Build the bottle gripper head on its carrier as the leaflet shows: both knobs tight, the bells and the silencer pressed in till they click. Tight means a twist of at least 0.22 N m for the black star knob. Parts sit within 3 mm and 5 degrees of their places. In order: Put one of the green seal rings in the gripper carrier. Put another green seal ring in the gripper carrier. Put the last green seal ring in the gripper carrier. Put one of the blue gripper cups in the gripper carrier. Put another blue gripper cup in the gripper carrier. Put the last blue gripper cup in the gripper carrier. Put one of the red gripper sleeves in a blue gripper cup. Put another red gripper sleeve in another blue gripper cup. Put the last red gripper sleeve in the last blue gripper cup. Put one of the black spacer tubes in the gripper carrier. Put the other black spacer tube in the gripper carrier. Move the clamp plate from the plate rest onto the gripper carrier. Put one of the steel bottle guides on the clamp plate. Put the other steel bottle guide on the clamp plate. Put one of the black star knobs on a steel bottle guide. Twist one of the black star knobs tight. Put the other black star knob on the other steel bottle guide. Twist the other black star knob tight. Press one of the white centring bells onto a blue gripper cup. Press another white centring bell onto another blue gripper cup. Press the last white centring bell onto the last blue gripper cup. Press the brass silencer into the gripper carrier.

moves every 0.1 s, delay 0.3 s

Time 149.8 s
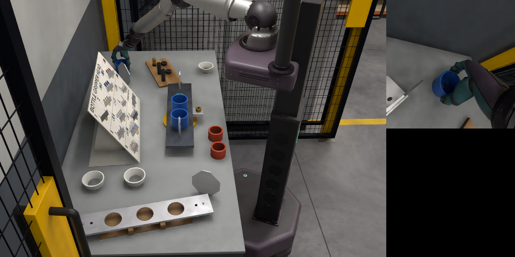C540 R410753679500600500415501552063t516506625i524585625m507584626r490541557l479541552e492645629

R500457500
R503455497
R507456494500499500500
R514458488500498500500
R520461484500497500500
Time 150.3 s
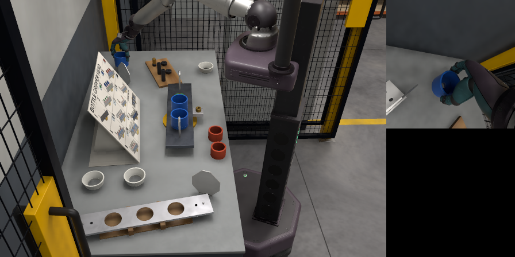C540 R410741680500600500415500552063t516506625i524585625m507583626r490542556l478542551e492635628

R526465479499496500500
R530468477499496499500
R533470474499495499500
R534471473500495500500
R534471472500495500500
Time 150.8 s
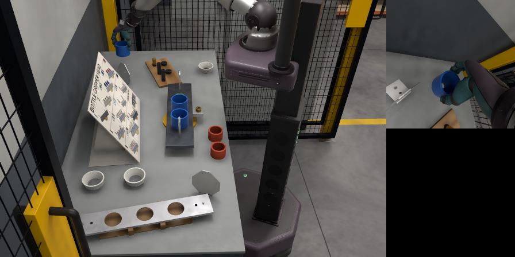C540 R415724675500600500413500550063t516506625i524584625m507583626r490542556l478542551e498615627

R533472471500495500500
R532475470499495499500
R531481468499495499500
R532487466499494500500
R533492464500493500500
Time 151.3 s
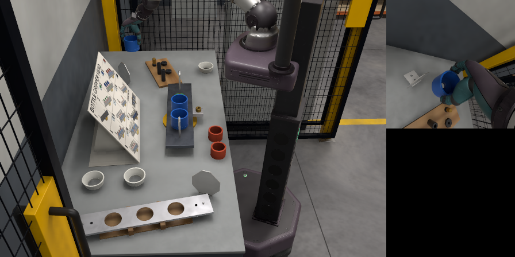C540 R429712664500600500410500544063t516506625i524584625m507583626r490542556l478542551e509596625

R534495463500493500500
R533497461500493500500
R532498460500493500500
R533498460499492500500
R534498461499492500500
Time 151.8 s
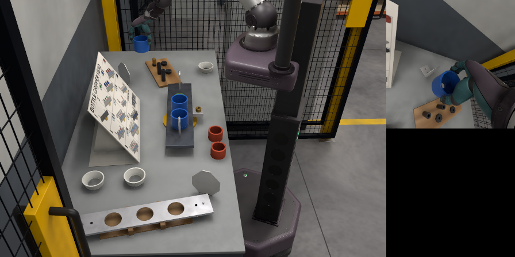C540 R443706649500600500407500536063t516506625i524584625m507583626r490542556l478542551e521585624

R534498460499492499500
R534497459500493499500
R533497459500493500500
R533498461500493500500
R532499463499492500500
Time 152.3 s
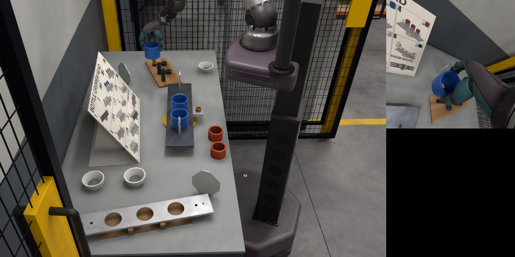C540 R457706633500600500403500525063t516506625i524584625m507583626r490542556l478542551e530579623

R531499464499492500500
R530499464499492500500e513494497
R531499463500493500500
R531501464500493500500e507495496
R529506467500494500500
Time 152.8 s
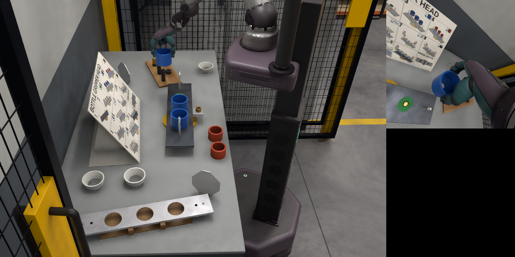C540 R470705616500600500401500514063t516506625i524584625m507583626r490542556l478542551e536574620

R524513473500495500500
R518523481499496500500
R512532489
R508541496
R506546498
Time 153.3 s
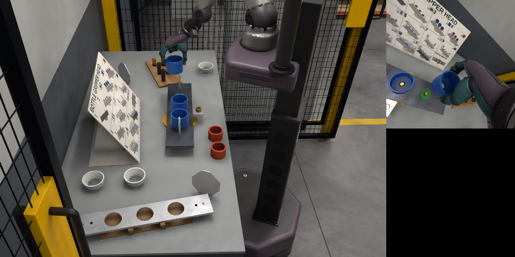C540 R482707602500600500400500505063t516506625i524584625m507583626r490542556l478542551e537573619

R504544498e465550531
R503538498
R501528499
R501521499
R500512500
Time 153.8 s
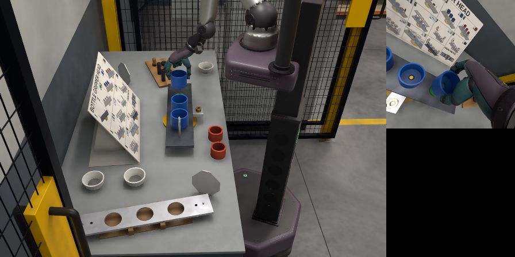C540 R486724599500600499400500503063t516506625i524584625m507583626r490542556l478542551e523590632

hold
hold
hold
hold
R501501501
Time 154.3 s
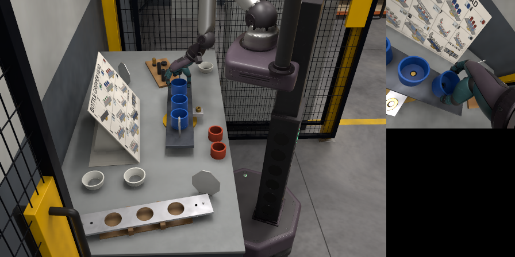C540 R485733599500600499400500503063t516506625i524584625m507583626r490542556l478542551e517601637

R502503503
R502504505
R502504505
R501504503
R501503501
R501503500
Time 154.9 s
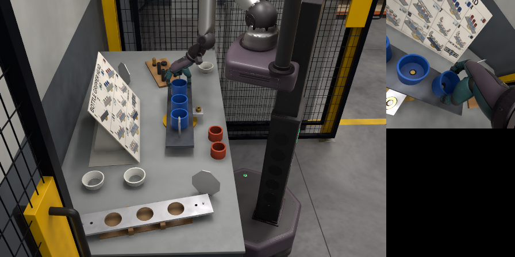C540 R486734600500600499400500503063t516506625i524584625m507583626r490542556l478542551e517602638

R501503500
R501503500
R501503500
R501503500
R501503500
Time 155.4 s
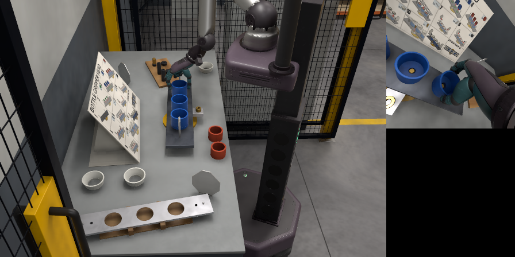C540 R486736600500600499400500503063t516506625i524584625m507583626r490542556l478542551e517604639

R502504500
R502504500
R501504500
R500504501
R500504501e499506503
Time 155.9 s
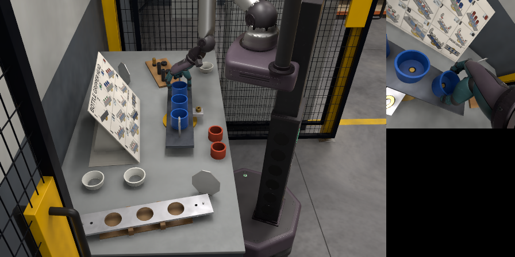C540 R486737600500600499400500503063t516506625i524584625m507583626r490542556l478542551e516605639

R501499500
hold
hold
hold
hold
